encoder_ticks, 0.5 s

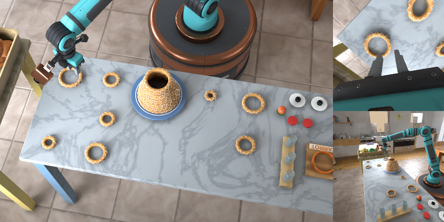R joints 27 17 88 0 75 -12, 746 -342 105, 0 1 -100, 25 97 1, 30. Camera 1485 315 1620, -41 -15 -90, -33 95 -1
2351,2247,3046,2052,2898,1911,30

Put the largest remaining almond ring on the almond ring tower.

2350,2264,3100,2051,2827,1913,30
